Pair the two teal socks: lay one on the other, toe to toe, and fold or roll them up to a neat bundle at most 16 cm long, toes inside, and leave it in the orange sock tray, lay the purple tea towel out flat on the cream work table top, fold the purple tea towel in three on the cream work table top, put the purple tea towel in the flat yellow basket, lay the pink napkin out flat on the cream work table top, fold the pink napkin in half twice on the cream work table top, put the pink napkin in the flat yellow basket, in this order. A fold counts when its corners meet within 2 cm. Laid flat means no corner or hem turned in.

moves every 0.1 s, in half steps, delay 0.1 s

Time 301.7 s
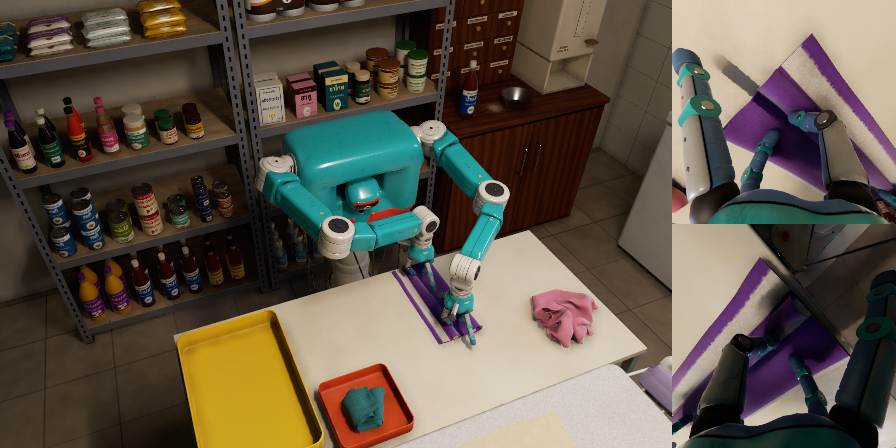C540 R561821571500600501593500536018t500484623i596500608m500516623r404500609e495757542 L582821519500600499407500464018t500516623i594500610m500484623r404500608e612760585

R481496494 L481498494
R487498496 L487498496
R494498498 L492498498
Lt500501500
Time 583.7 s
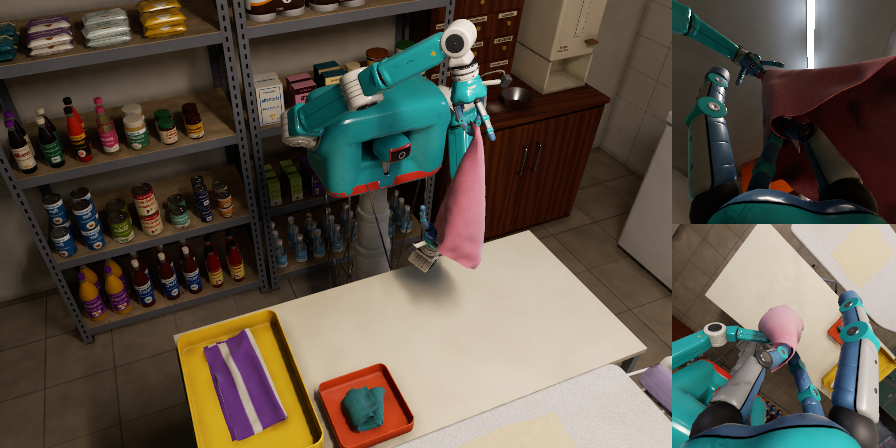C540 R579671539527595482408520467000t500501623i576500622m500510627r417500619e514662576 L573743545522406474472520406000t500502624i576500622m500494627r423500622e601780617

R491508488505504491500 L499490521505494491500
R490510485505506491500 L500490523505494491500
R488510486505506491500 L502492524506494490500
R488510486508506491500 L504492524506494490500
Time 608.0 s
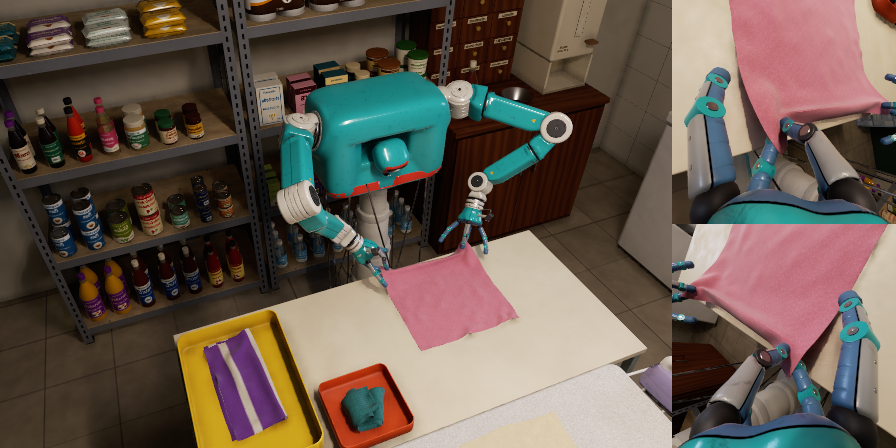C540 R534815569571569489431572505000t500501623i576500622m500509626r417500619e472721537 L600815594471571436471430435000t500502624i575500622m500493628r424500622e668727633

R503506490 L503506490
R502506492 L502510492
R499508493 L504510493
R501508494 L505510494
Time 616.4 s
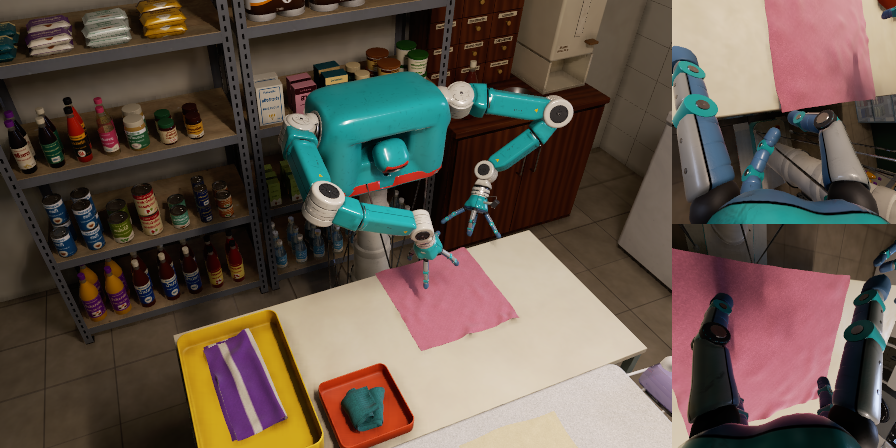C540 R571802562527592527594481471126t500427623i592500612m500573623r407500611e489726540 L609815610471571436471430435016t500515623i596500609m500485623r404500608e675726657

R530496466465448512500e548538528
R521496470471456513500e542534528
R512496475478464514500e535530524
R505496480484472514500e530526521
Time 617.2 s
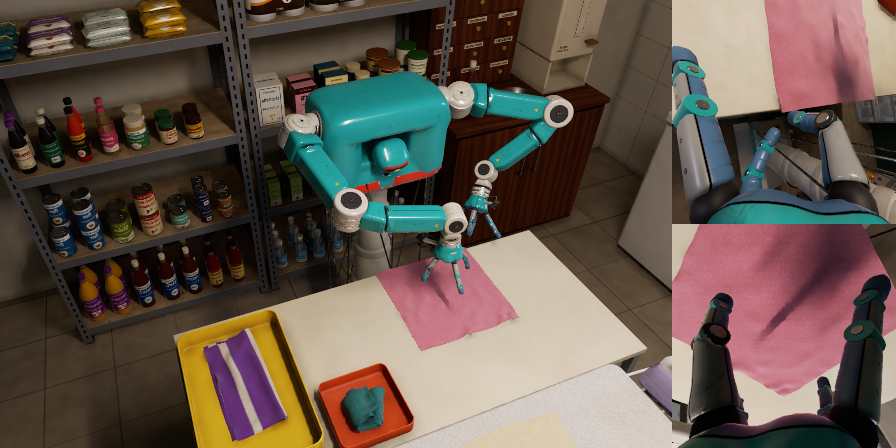C540 R578801550500600501594499534126t500427623i592500612m500573623r407500611e506739550 L608814610471571436471430435016t500515623i596500609m500485623r404500608e675726657

hold
hold
R504534500
R509572500
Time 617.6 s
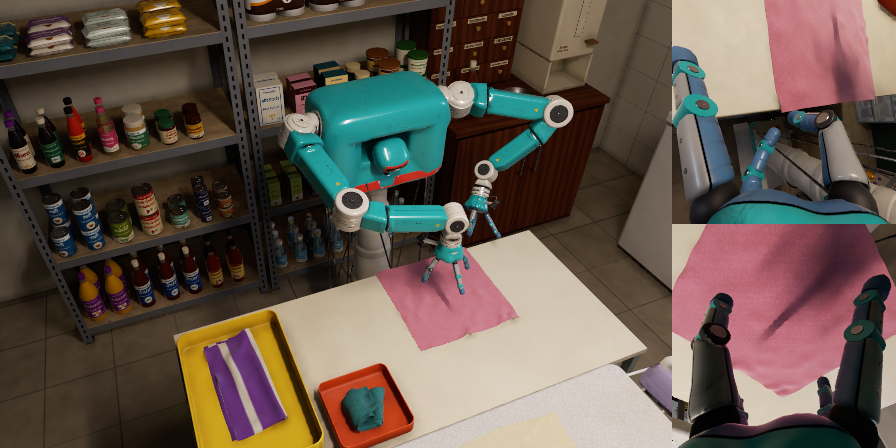C540 R578802550500600501594500535126t500427623i592500612m500573623r407500611e506740551 L608815610471571436471430435016t500515623i596500609m500485623r404500608e675726657

R513584502
R513574502
R505544503
hold
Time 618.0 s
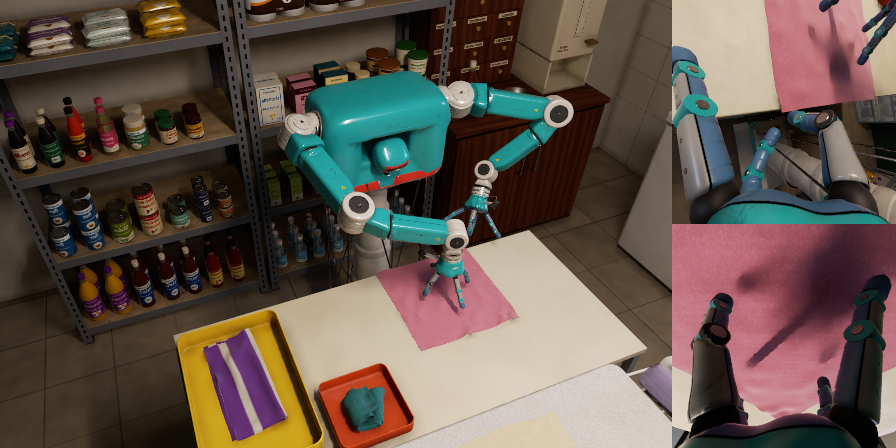C540 R580818550499600501594500535126t500427623i592500612m500573623r407500611e510747557 L608815610471571436471430435016t500515623i596500609m500485623r404500608e675726657

hold
R500496500
hold
hold
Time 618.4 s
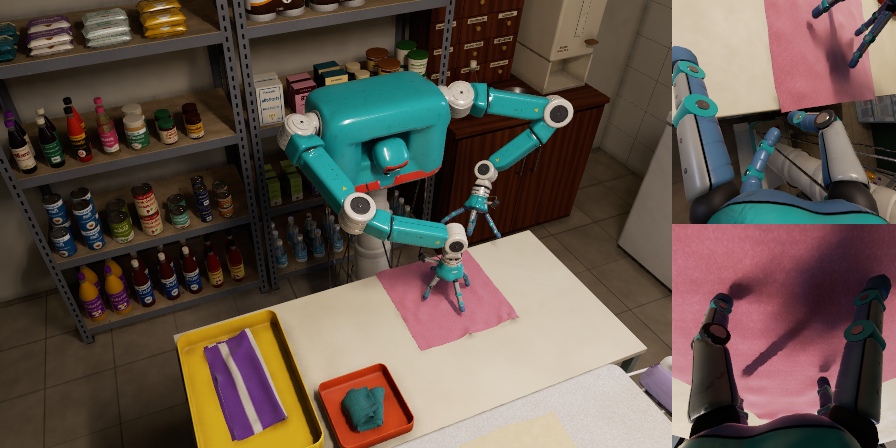C540 R580820550500600501594500535126t500427623i593500612m500573623r407500611e511748557 L608815610471571436471430435016t500515623i596500609m500485623r404500608e675726657

R499502502
R498510499
R498512499
R497510501
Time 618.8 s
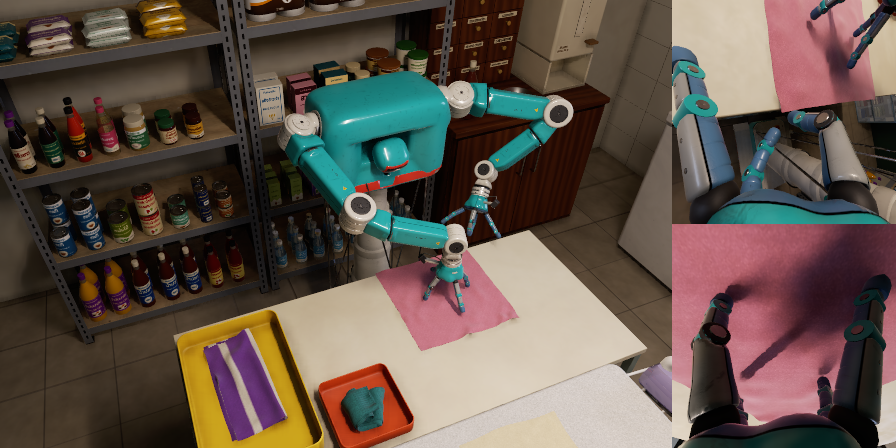C540 R580822549500600501594500535126t500427623i593500612m500573623r407500611e511749558 L608815610471571436471430435016t500515623i596500609m500485623r404500608e675726657

R499506502
hold
hold
R495498497
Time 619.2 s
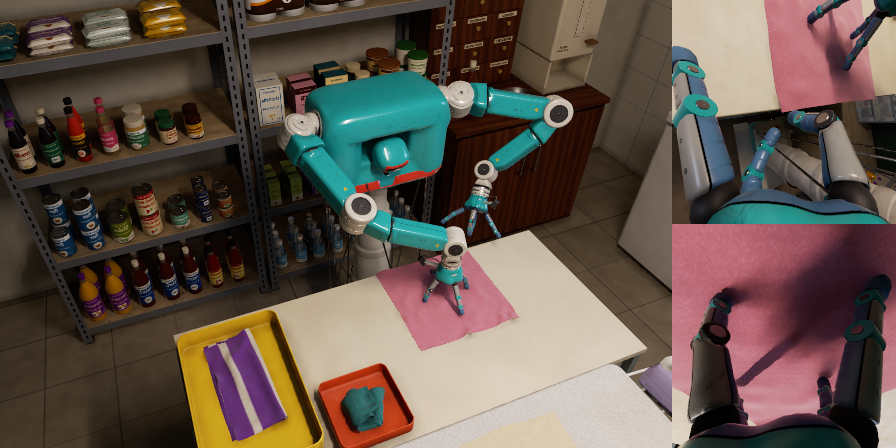C540 R580824550500600501594500535126t500427623i593500612m500573623r407500611e511750559 L608815610471571436471430435016t500515623i596500609m500485623r404500608e675726657

R490498493
R484498488
R480498486
R478498485
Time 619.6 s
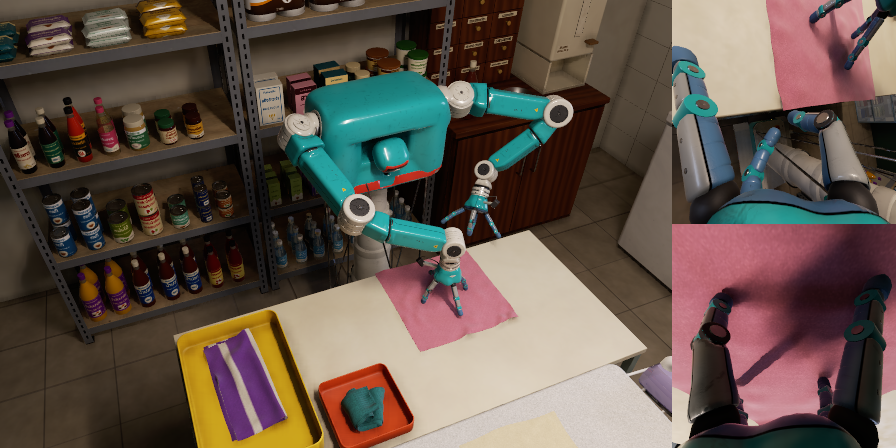C540 R578824548500600501594500535126t500427623i593500612m500573623r407500611e509750557 L608815610471571436471430435016t500515623i596500609m500485623r404500608e675726657

R477498484t500501500
R479498483500498500500
R479498483m500499500
R480498486
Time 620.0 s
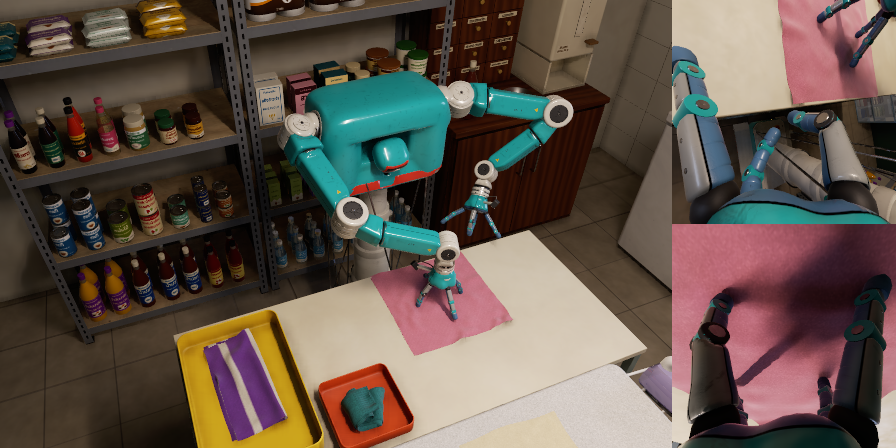C540 R574824544499600501594500535126t500428623i593500612m500573623r407500611e505750554 L608815610471571436471430435016t500515623i596500609m500485623r404500608e675726657

R480496486
R486496488
R490498493
R495498497
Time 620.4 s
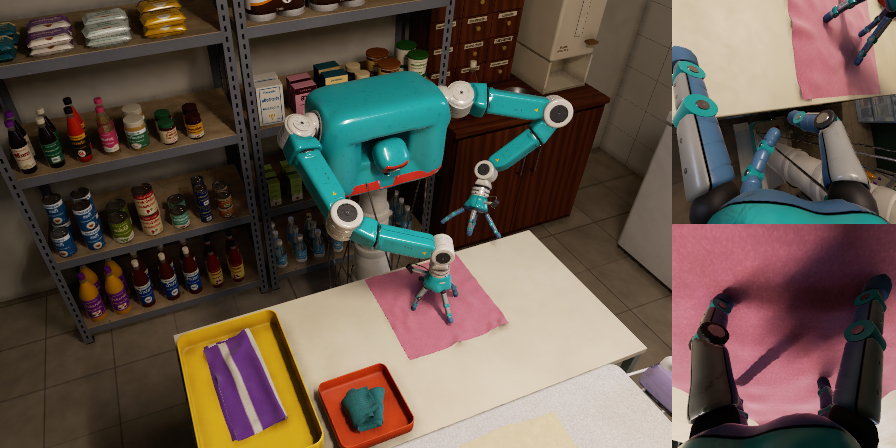C540 R570824541499600501593500536126t500428623i593500612m500573623r406500611e501750552 L608815610471571436471430435016t500515623i596500609m500485623r404500608e675726657

Rt500499500
hold
hold
hold
R499484502m500500501r497500497
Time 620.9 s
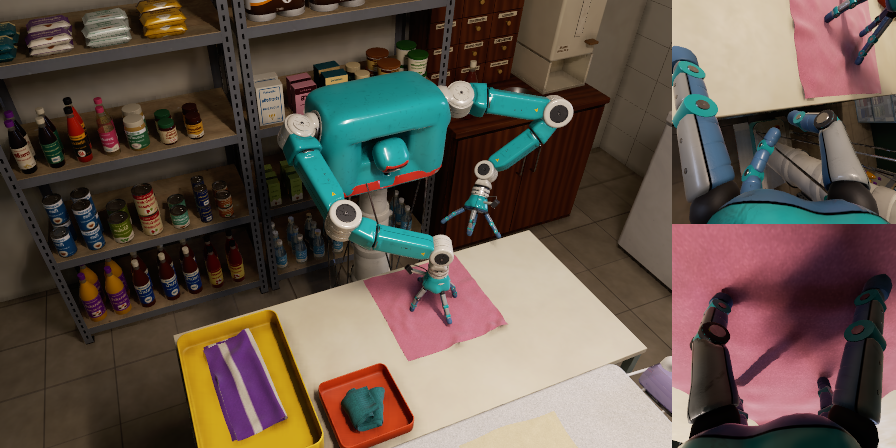C540 R569824541499600501593500536126t500427623i593500612m500573623r406500611e501750552 L608815610471571436471430435016t500515623i596500609m500485623r404500608e675726657

R498468504
R499456502
R498454499m500499500
R499458502
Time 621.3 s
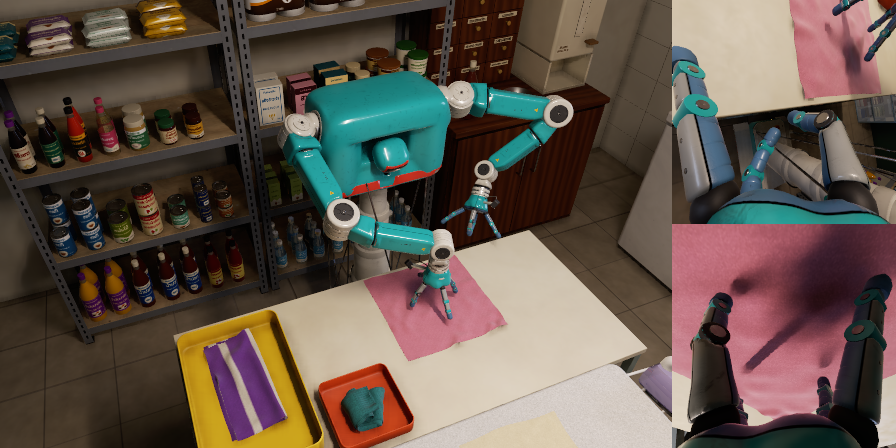C540 R569817541500600500593500536126t500427623i593500611m500573624r407500611e499748550 L608815610471571436471430435016t500515623i596500609m500485623r404500608e675726657

R501464503
R501478503
hold
R499496502
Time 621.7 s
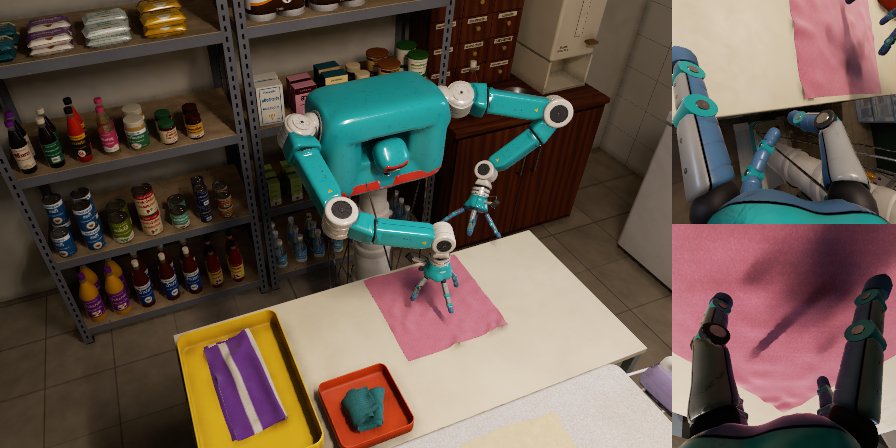C540 R569812541500600501593500536126t500427623i593500611m500572623r407500611e498745548 L608815610471571436471430435016t500515623i596500609m500485623r404500608e675726657

hold
L499494502
R500484500e500498504 L499484502e501494525
R500468500e497496510 L500468500e501486543
R499456502e497492514 L499456502e499476547
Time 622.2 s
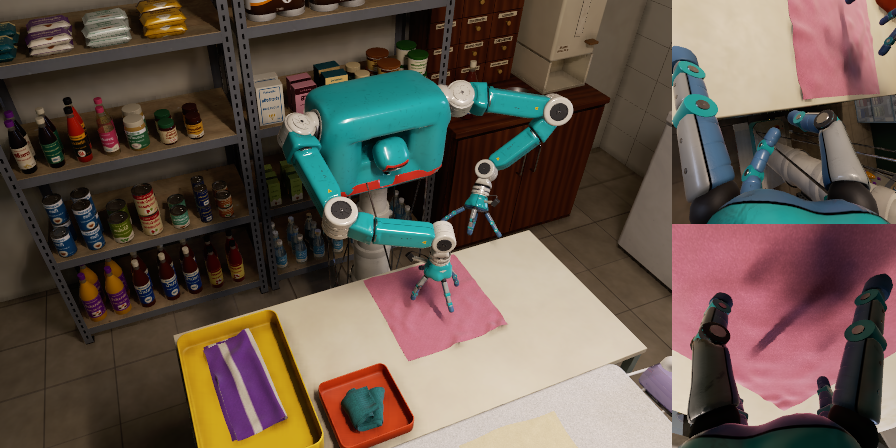C540 R569810541500600501593500536126t500427623i593500611m500572623r407500611e498745549 L609812610471571436471430435016t500515623i596500609m500485623r404500608e675726659

R498452504e497486514 L499450502e499470542
R499452502e500482513 L499452502e498470535
R499464502e501488516 L499464502e497478528
R499480502e502502514 L499480502e497494525
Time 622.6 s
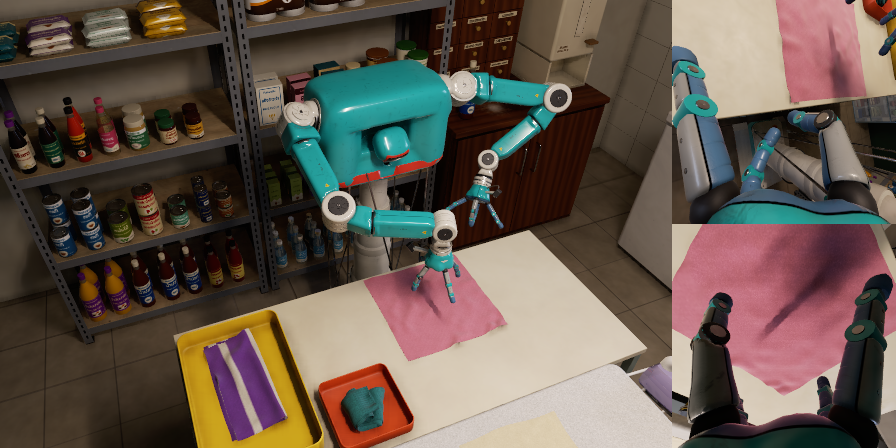C540 R569800541500600501593500536126t500427623i593500611m500572623r407500611e498741552 L609802610471571436471430435016t500515623i596500609m500485623r404500608e675718669

hold
R500498500
hold
hold
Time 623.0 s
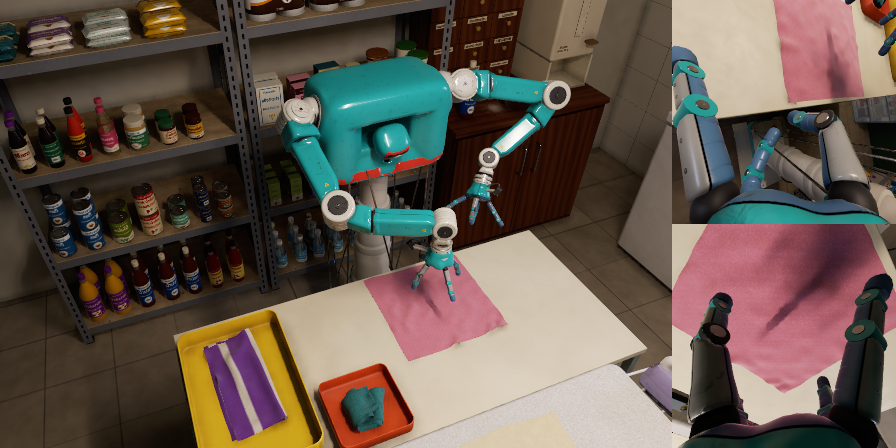C540 R569799541499600501593500536126t500427623i593500611m500572623r407500611e498742553 L608802610471571436471430435016t500515623i596500609m500485623r404500608e674719671

hold
hold
L499498502501498503500
Ri503500497 L497500501504492506500
L496502500505488512500
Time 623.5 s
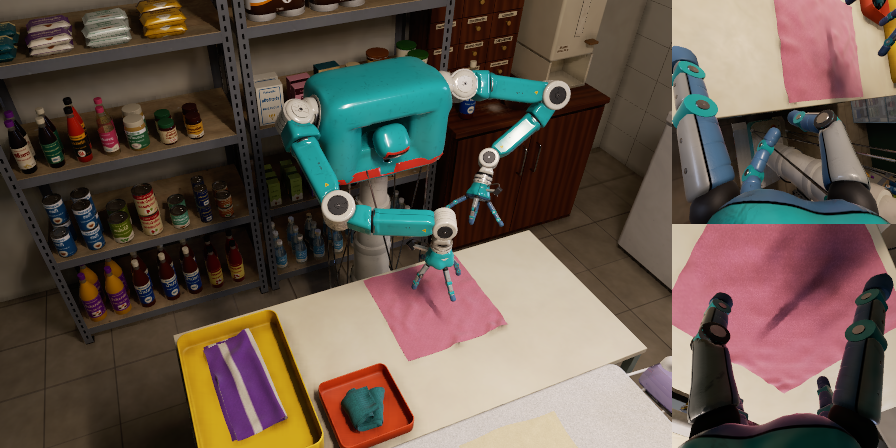C540 R569799541500600501593500536126t500427623i593500611m500572623r407500611e498742553 L608802610471571436472430434016t500515623i596500609m500485623r404500608e674719671

L494502499505484516500
L493504501506478519500
L493506501509474522500e497514496
L491506500510472525500
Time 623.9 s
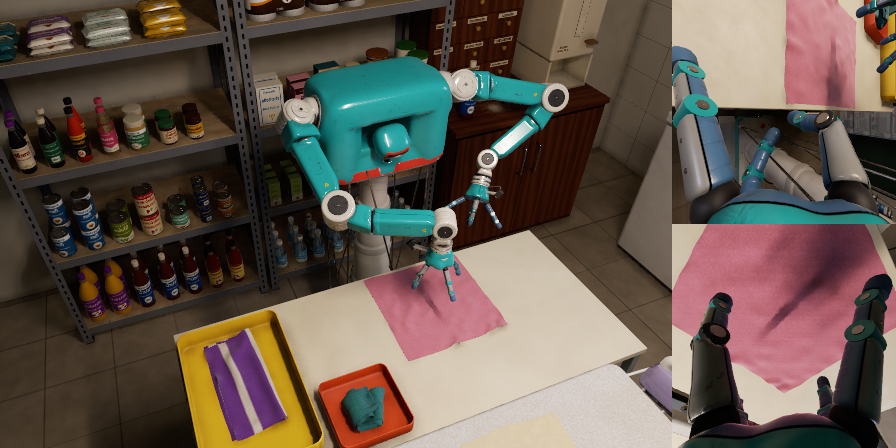C540 R569799541500600501593500536126t500427623i593500611m500572623r407500611e498742553 L607803610471571435491431428016t500515623i596500609m500485623r404500608e674721672

L489508499510468529500e496520498
L488510501513462533500
L488510501514460536500e495524502
L487510500514458540500e494524499
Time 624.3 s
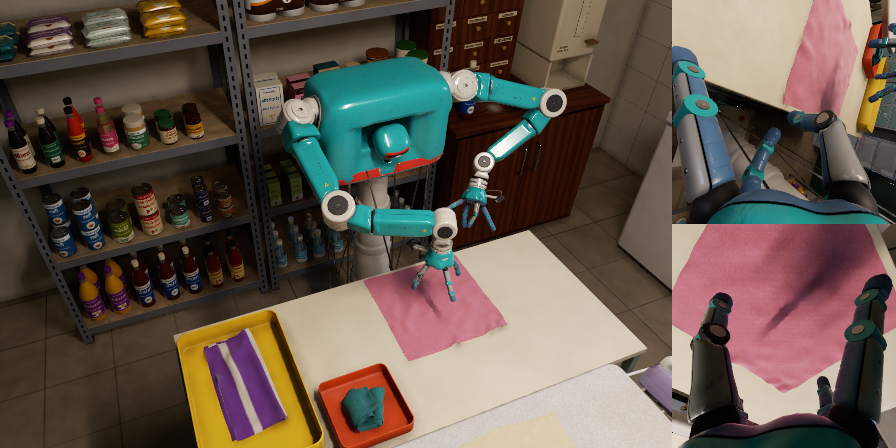C540 R569799541500600501593500536126t500427623i593500611m500572623r406500611e498742553 L604806610471570434530441425016t500515623i596500609m500485623r404500608e673727672

L487512500515454543500
L485512499516450544500e491530505
L484512501517450546500e490528502
L484512501516448548500e489530504
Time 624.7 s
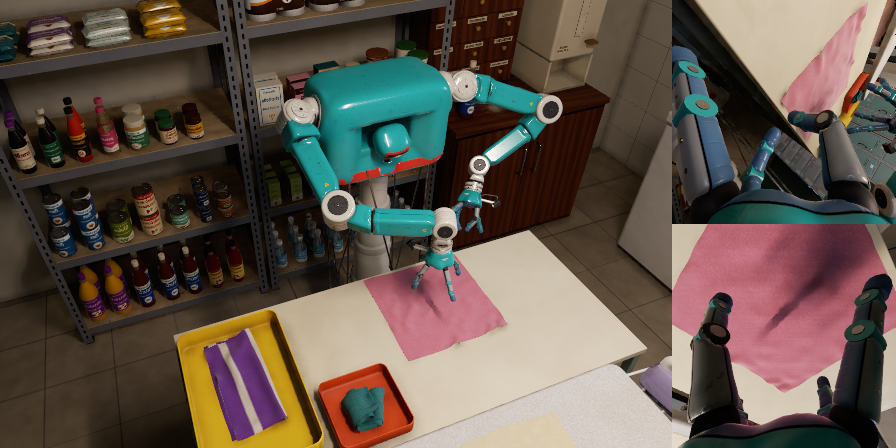C540 R569799541500600501593500536126t500427623i593500611m500572623r406500611e498742553 L602809609473569433567463435016t500515623i596500609m500485623r404500608e671732672

L484512501515446550500e488532507
L484512501515446552500e487532509
L484512501516444553500e486532511
L484510501516444553500e484532510
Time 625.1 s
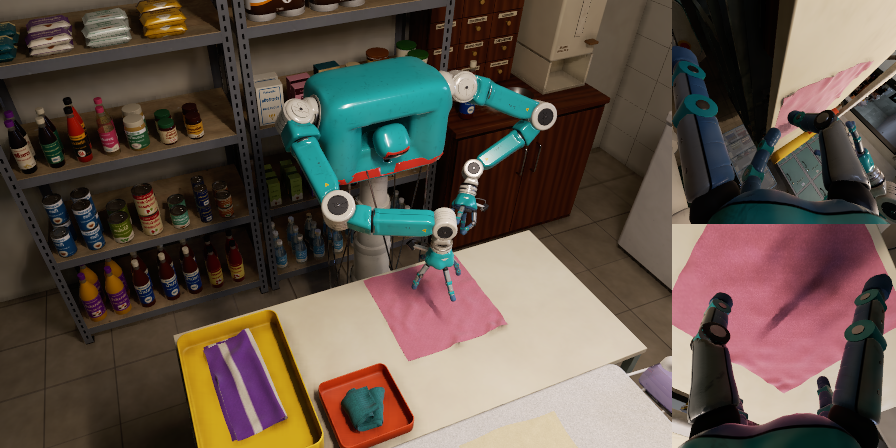C540 R569799541500600501593500536126t500427623i593500611m500572623r406500611e498742553 L598813609475567430596506472016t500515623i596500609m500485623r404500608e668740674

L485510499515446552500e484530510
L486510502513446551500e483530512
Rr497500497 L486510502513448551500e482530513
L486510502513450551500e482528513
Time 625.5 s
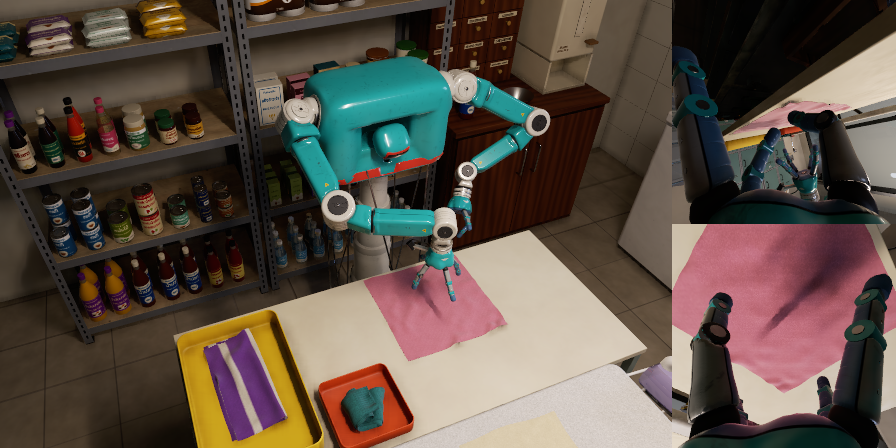C540 R569799541500600501593500536126t500427623i593500611m500572623r406500611e498742553 L595815609478565428591540508016t500515623i596500609m500485623r404500608e665745676

L488508501512450548500e483524512
L489506504511452546500e483524512
L489506504508456542500e483522512
L490506502507460539500
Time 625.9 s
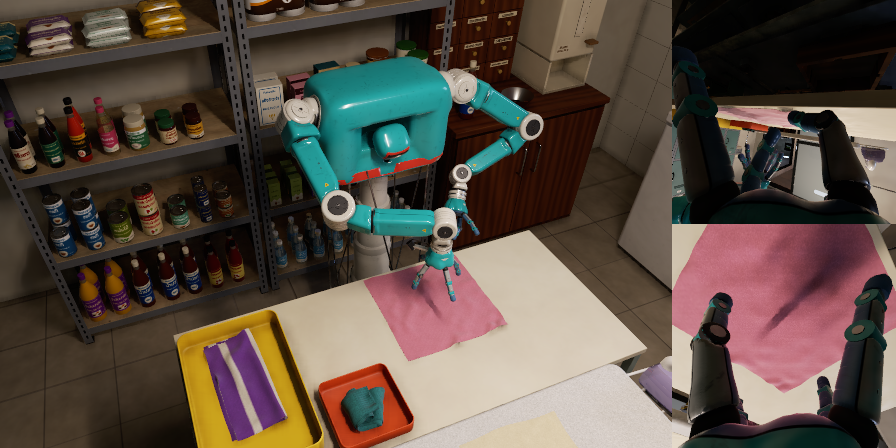C540 R569799541500600501593500536126t500427623i593500611m500572623r406500611e498742553 L593817609482565426563566542016t500515623i596500609m500485623r404500608e661751679

L492506503507464535500e485518513
L492504503506468532500e488514507
L495502502506472528500
L495502502504476524500e490510506
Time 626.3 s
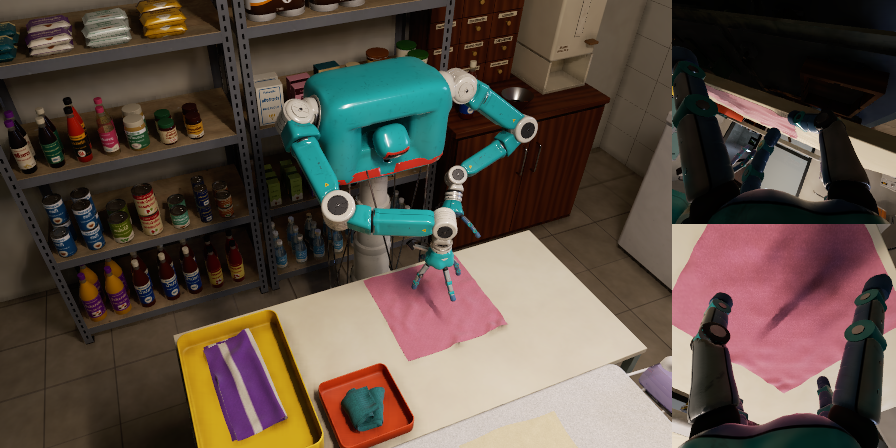C540 R569799541500600501593500536126t500427623i593500611m500572623r406500611e498742553 L592819609485564425531575558016t500515623i596500609m500485623r404500608e658755681

L496502504502480519500
L497500501502484514500
L497498501502490510500e496504500
hold
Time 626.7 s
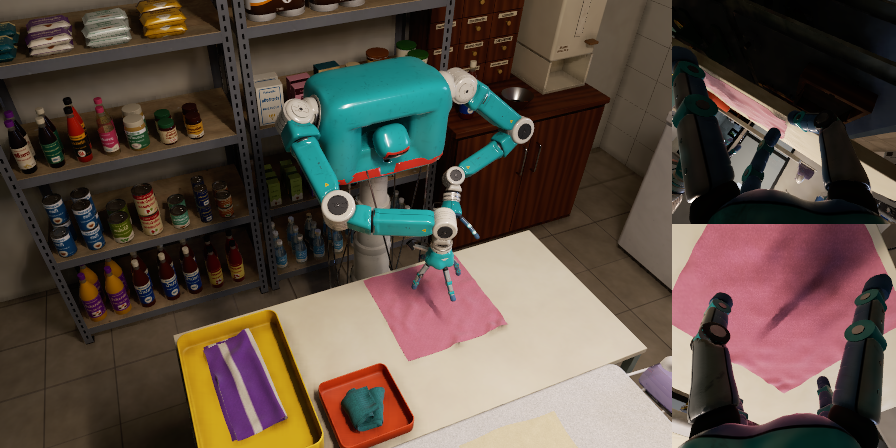C540 R569799541500600501593500536126t500427623i593500611m500572623r406500611e498742553 L591820610487564424511577563016t500515623i596500609m500485623r404500608e656757683

L500498500500498500500
hold
L499496502
hold
R498500504
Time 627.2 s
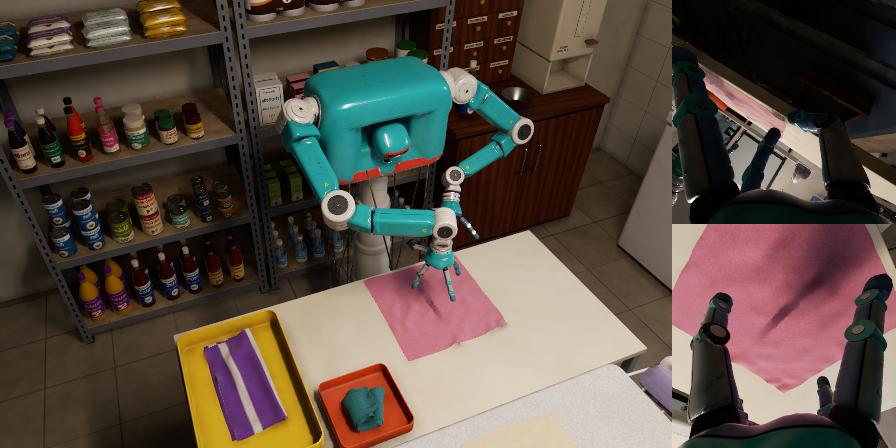C540 R569799541500600501593500536126t500427623i593500611m500572623r406500611e498742553 L591820610487564424511577563016t500515623i596500609m500485623r404500608e655757683

R496514513
R493530523
R489542530
R489548532
